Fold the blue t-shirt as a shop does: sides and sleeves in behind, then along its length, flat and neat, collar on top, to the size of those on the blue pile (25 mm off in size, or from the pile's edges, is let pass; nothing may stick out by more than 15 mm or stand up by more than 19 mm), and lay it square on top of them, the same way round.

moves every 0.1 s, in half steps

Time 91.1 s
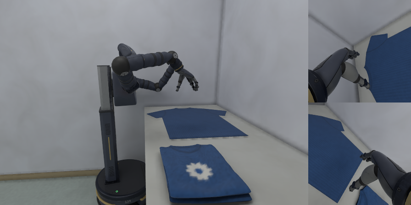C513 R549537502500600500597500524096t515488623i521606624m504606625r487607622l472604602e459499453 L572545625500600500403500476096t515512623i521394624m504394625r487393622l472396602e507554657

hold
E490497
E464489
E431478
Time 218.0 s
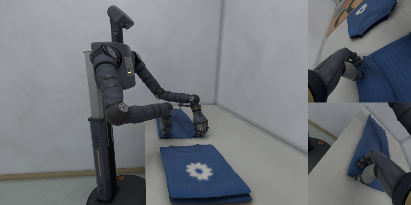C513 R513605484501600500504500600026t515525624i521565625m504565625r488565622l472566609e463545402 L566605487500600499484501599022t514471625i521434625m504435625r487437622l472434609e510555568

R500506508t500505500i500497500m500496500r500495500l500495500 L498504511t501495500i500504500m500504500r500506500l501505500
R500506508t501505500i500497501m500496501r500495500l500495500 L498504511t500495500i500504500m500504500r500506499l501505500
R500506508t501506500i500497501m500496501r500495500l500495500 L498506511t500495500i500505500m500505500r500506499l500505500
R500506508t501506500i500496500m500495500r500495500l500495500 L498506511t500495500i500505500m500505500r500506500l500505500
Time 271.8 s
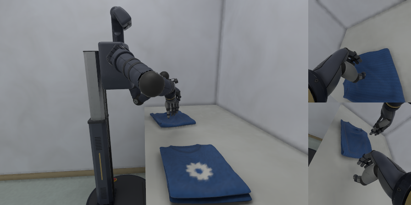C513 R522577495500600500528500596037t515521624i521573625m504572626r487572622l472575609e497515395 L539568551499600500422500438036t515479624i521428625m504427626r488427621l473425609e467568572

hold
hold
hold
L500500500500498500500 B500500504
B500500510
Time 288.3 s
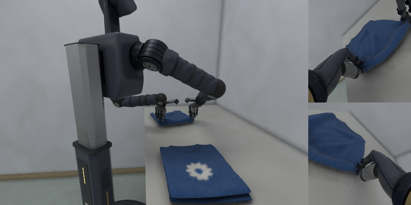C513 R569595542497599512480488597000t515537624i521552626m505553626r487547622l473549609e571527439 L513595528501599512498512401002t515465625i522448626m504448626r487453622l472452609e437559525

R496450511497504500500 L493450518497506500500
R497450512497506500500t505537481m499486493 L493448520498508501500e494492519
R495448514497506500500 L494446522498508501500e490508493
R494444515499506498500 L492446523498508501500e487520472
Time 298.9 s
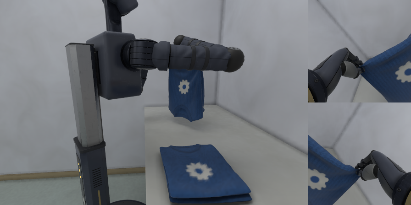C513 R569499504539587532567450555000t513538624i522551626m501551626r487547622l473549609e572495407 L534499550543587525425550456001t518464625i522447626m503449626r487453622l472452609e468542547

B500500426
L499500497m502512494 B500500423
Li496526487 B500500421
B500500418
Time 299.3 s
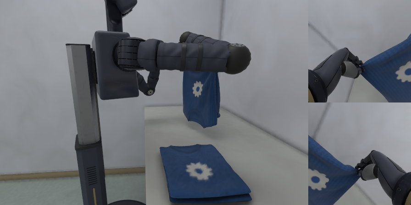C513 R579499473545587522577450539000t513538624i522551626m502551626r487547622l473549609e561495379 L556499527547587515417550474001t518464625i522447627m504449626r487453622l472452609e491542538

B500500416
B500500415
R499500498 B500500415
B500500414
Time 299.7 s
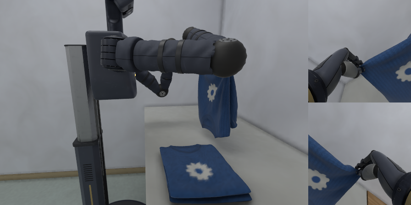C513 R583499442549587512584450521000t513539624i522551626m502551626r487547622l473549609e541495351 L572499500549587504413550493001t519464625i522446627m504449626r487453622l472452609e514542523

B500500415
B500500416
B500500418
B500500421
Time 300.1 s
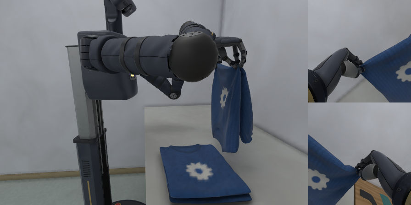C513 R577499403550587498586450496000t513539624i522551626m502551626r487547622l473549609e514495329 L583499461549587490415550517001t520464625i522446627m504449626r487453622l472452609e532542503

R498498502 B500500424
B500500427
B500500430
B500500435
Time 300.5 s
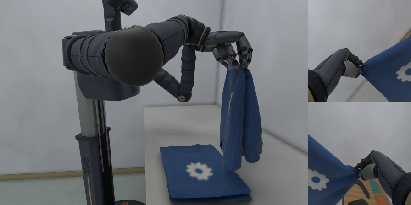C513 R567499378549587488584450479000t513539624i522551626m502551626r487547622l473549609e488495317 L584499434546587481420550534001t520464625i522446627m504450626r487453622l472452609e543542482

B500500440
L499498503 B500500445
B500500451
B500500457
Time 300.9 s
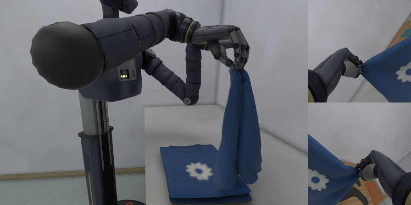C513 R552499355545586479578450463000t513539624i522551626m502551626r487547622l473549609e466495311 L579499407541587472428550549001t520464625i522446627m504450626r487453622l472452609e548542465

B500500463
R501500502 B500500469
L501500502 B500500476
R502500503 B500500482
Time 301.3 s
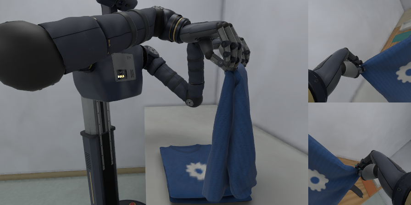C513 R543499345543586474574450456000t513539624i522551626m502551626r487547622l473549609e454495309 L575499394538587468433550555001t521463625i522446627m504450626r487453622l472452609e550542454

L501500504 B500500489
hold
R500498503
hold
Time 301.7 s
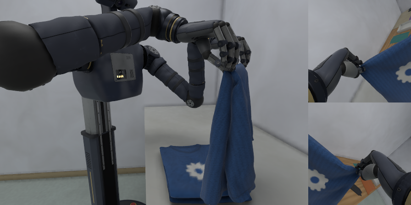C513 R541499343543587473574450454000t513539624i522551626m502551626r487547622l473549609e451495309 L574499392538587468434550557000t521463625i522446627m504450626r487453622l472452609e550542452

hold
hold
hold
hold
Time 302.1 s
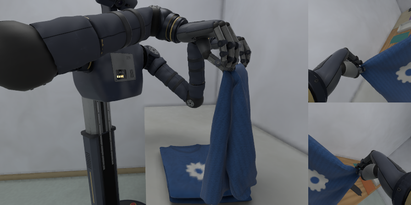C513 R541499344543586473574450455000t513539624i522551626m502551626r487547622l473549609e451495309 L574499392538587468434550557000t521463625i522446627m504450626r487453622l472452609e550542453

hold
hold
hold
hold
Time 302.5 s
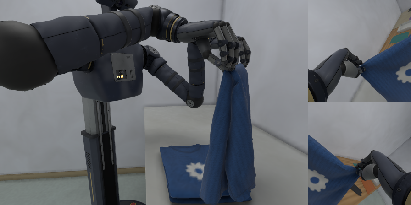C513 R541499344543586473574450455000t513539624i522551626m502551626r487547622l473549609e451495309 L574499392538587468434550557000t521463625i522446627m504450626r487453622l472452609e550542453

hold
hold
hold
hold
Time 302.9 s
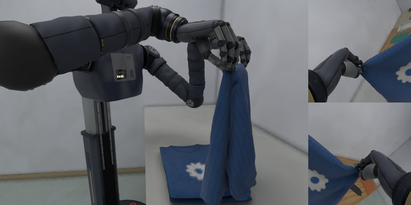C513 R541499344543586473574450455000t513539624i522551626m502551626r487547622l473549609e451495309 L574499392538587468434550557000t521463625i522446627m504450626r487453622l472452609e550542453

hold
hold
hold
R500500513501502502500 L505498514501502502500
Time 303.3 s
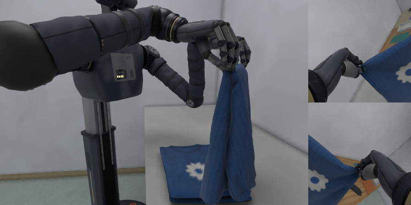C513 R541499344543586473574450455000t513539624i522551626m502551626r487547622l473549609e451495309 L574499392538587468434550557000t521463625i522446627m504450626r487453622l472452609e550542453

R499498526502504503500 L511498524504504505500
R498498534504504505500 L515498534506504505500
R497498537505506506500 L516498535506506505500
R499498538505506506500 L517498537506506505500
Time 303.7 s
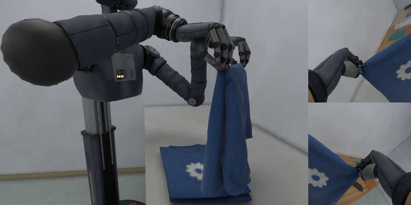C513 R541499351538589475574454450000t513539624i522551626m502551626r487547622l473549609e458494312 L578499399533590470435544561000t521463625i522446627m504450626r487453622l472452609e552541455

R498498541505506506500 L517498537506506505500
R497498542505508506500 L517498540506506505500e519486533
R496496545505508506500e543470525 L517498542508506507500e529480549
R497498550506508508500e539456526 L518496544509508508500e529476556
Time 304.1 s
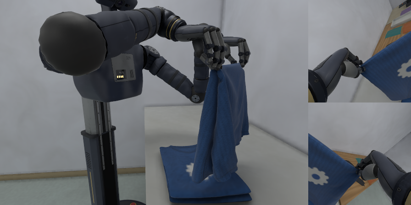C513 R540499360533591476573460444000t513539624i522551626m502551626r487547622l473549609e468490317 L581499408527592474436538566000t521463625i522446627m504450626r487453622l472452609e556538463

R497496552506508508500e539452529 L518496544507508510500e525476557
R495498554506508508500e539454533 L514498542509508508500e523476558
R495498554506508508500e539456536 L511498542509508508500e521474559
R495498554507508510500e534446539 L511498542509508508500e517470557
